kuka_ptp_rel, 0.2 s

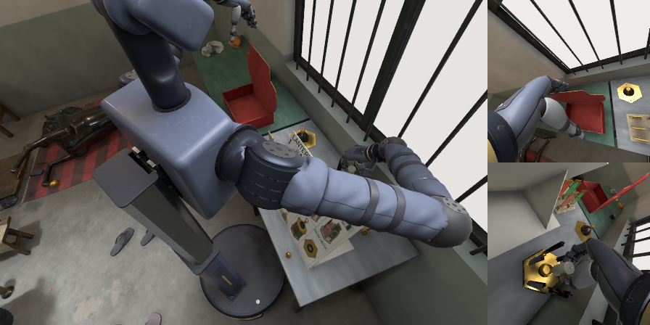R joints 55 59 -83 89 102 -46 -71, 491 -274 942, 10 -9 -99, 10 99 -8, 22, tips 15 28 125, 24 65 125, 6 64 126, -10 42 56, -22 42 51. L joints 73 44 -32 115 61 -115 45, 511 242 1351, 0 0 -100, -100 0 0, 96, tips 15 12 123, 21 -106 124, 4 -106 125, -13 -107 122, -28 -104 102. Torso joints 874. Base. Camera -107 -386 1733, 37 48 -79, 66 -74 -14

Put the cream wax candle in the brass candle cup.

R: PTP_REL {A1 -2.80, A2 -2.10, A3 0.12, A4 -3.29, A5 0.24, A6 2.00, A7 -2.64}
R: GRIP(6.9)
L: PTP_REL {A1 -0.03, A2 0.05, A3 0.05, A4 0.05, A5 0.04, A6 0.00, A7 0.00}
